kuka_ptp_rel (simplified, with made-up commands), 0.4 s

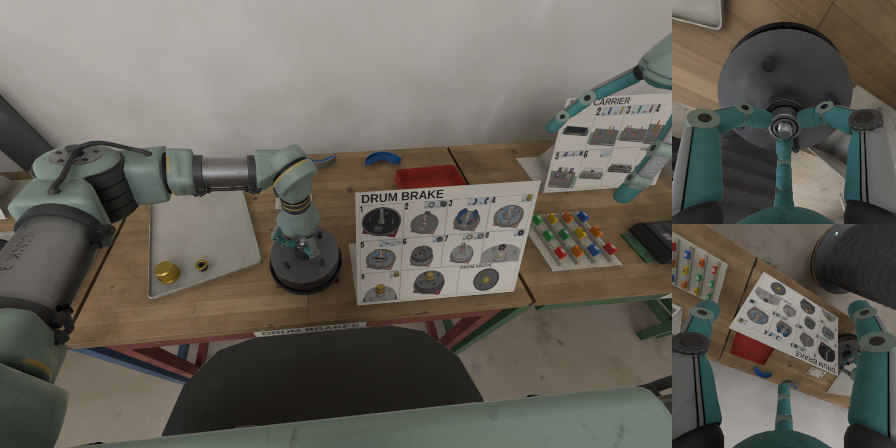R joints -10 122 25 109 -92 110 84, 363 -406 458, 0 0 -100, 0 100 0, 142, tips 0 -82 147, 71 41 147, -71 41 147. L joints 82 18 -100 96 -127 94 21, 473 40 126, -1 0 -100, 86 -51 -1, 29, tips 0 24 132, 19 -11 131, -19 -11 132. Torso joints 494. Base. Head -5 52. Camera 101 -9 682, 61 -5 -79, -9 -100 0

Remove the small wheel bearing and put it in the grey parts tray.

R: PTP_REL {A1 -0.06, A2 0.06, A3 0.07, A4 0.01, A5 0.04, A6 -0.03, A7 0.07}
L: PTP_REL {A1 0.24, A2 0.12, A3 0.09, A4 0.12, A5 0.18, A6 0.16, A7 -0.13}
L: GRIP(14.3)
